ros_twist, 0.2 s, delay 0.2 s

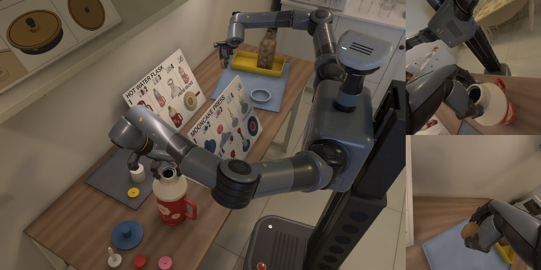R 557 -493 196, 0 0 -100, 49 -87 0, 32, tips 16 21 123, 26 69 125, 6 69 124, -14 43 56. L 523 270 239, 0 0 -100, 81 59 0, 50, tips 17 -13 123, 27 -79 124, 6 -80 124, -14 -42 56. Base. Camera 211 836 1055, 23 -67 -71, -94 -33 0

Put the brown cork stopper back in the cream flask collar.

right_twist: {linear: {x: 0.000, y: 0.000, z: 0.000}, angular: {x: 0.00, y: 0.00, z: 0.00}}
right_gripper: {position: 0.016}
right_thumb: {thumb_x: 0.000, thumb_y: 0.000, thumb_z: 0.000}
right_index: {index_x: 0.000, index_y: 0.000, index_z: 0.000}
right_middle: {middle_x: 0.000, middle_y: 0.000, middle_z: 0.000}
right_ring: {ring_x: 0.000, ring_y: 0.000, ring_z: 0.000}
left_twist: {linear: {x: 0.002, y: 0.002, z: -0.003}, angular: {x: -0.01, y: -0.02, z: 1.97}}
left_gripper: {position: 0.061}
left_thumb: {thumb_x: -0.001, thumb_y: -0.008, thumb_z: 0.000}
left_index: {index_x: -0.001, index_y: 0.009, index_z: 0.001}
left_middle: {middle_x: 0.000, middle_y: 0.000, middle_z: 0.000}
left_ring: {ring_x: 0.001, ring_y: 0.005, ring_z: 0.019}
cmd_vel: {linear: {x: 0.000, y: 0.000}, angular: {z: 0.00}}
